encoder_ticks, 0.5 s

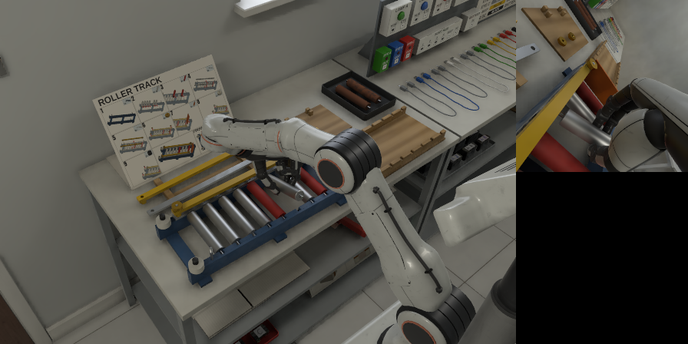R joints -8 40 78 -75 109 66, 630 -73 98, -34 -12 -93, 3 -99 12, 26, tips 21 43 176, 34 90 178, 9 90 177, -15 60 79, -31 59 72. Torso joints 455. Base. Camera -122 564 1106, 58 -42 -70, -59 -81 0
1956,2502,2935,1189,3286,2802,26,21,43,176,34,90,178,9,90,177,-15,60,79,-31,59,72,455,0,0,2048

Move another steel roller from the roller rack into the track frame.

1957,2524,2905,1185,3292,2794,11,24,71,167,31,75,173,8,78,172,-15,61,79,-30,59,72,455,0,0,2048
